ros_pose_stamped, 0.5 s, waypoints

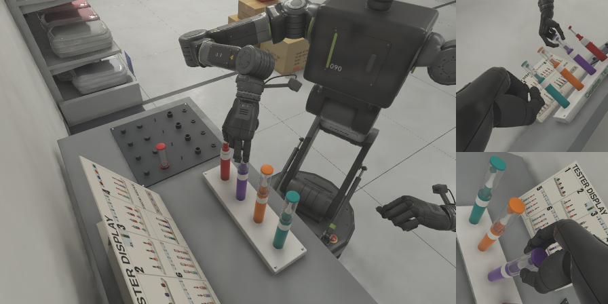R 471 -103 210, 2 1 -100, 94 33 2, 21, tips 15 29 124, 23 65 125, 6 65 125, -10 43 56, -22 42 51. L 388 250 117, 55 -57 -61, -25 58 -77, 0, tips 35 -65 102, 21 -42 64, 6 -40 64, -10 -38 59, -22 -37 55. Base. Camera 916 159 741, -57 -40 -72, -59 80 2
right_pose: {position: {x: 0.4714, y: -0.1032, z: 0.2097}, orientation: {x: 0.579, y: 0.815, z: 0.009, w: 0.006}}
right_gripper: {position: 0.0209}
right_thumb: {thumb_x: 0.0149, thumb_y: 0.0287, thumb_z: 0.1240}
right_index: {index_x: 0.0234, index_y: 0.0646, index_z: 0.1252}
right_middle: {middle_x: 0.0057, middle_y: 0.0647, middle_z: 0.1248}
right_ring: {ring_x: -0.0104, ring_y: 0.0425, ring_z: 0.0558}
right_little: {little_x: -0.0218, little_y: 0.0417, little_z: 0.0511}
left_pose: {position: {x: 0.3875, y: 0.2497, z: 0.1174}, orientation: {x: -0.238, y: 0.864, z: -0.389, w: 0.212}}
left_gripper: {position: 0.0000}
left_thumb: {thumb_x: 0.0347, thumb_y: -0.0651, thumb_z: 0.1022}
left_index: {index_x: 0.0207, index_y: -0.0422, index_z: 0.0637}
left_middle: {middle_x: 0.0058, middle_y: -0.0398, middle_z: 0.0642}
left_ring: {ring_x: -0.0099, ring_y: -0.0377, ring_z: 0.0588}
left_little: {little_x: -0.0221, little_y: -0.0374, little_z: 0.0549}
base: {forward: 0.0000, left: 0.0000, turn_left: 0.000}

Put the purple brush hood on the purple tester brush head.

right_pose: {position: {x: 0.4714, y: -0.1039, z: 0.2033}, orientation: {x: 0.579, y: 0.815, z: 0.008, w: 0.006}}
right_gripper: {position: 0.0061}
right_thumb: {thumb_x: 0.0171, thumb_y: 0.0527, thumb_z: 0.1157}
right_index: {index_x: 0.0213, index_y: 0.0511, index_z: 0.1208}
right_middle: {middle_x: 0.0055, middle_y: 0.0535, middle_z: 0.1204}
right_ring: {ring_x: -0.0107, ring_y: 0.0428, ring_z: 0.0554}
right_little: {little_x: -0.0210, little_y: 0.0408, little_z: 0.0520}
left_pose: {position: {x: 0.3871, y: 0.2498, z: 0.1175}, orientation: {x: -0.238, y: 0.865, z: -0.388, w: 0.212}}
left_thumb: {thumb_x: 0.0347, thumb_y: -0.0649, thumb_z: 0.1014}
left_middle: {middle_x: 0.0058, middle_y: -0.0398, middle_z: 0.0641}
left_ring: {ring_x: -0.0100, ring_y: -0.0377, ring_z: 0.0587}
left_little: {little_x: -0.0217, little_y: -0.0371, little_z: 0.0549}
base: {forward: -0.0001, left: 0.0000, turn_left: 0.000}
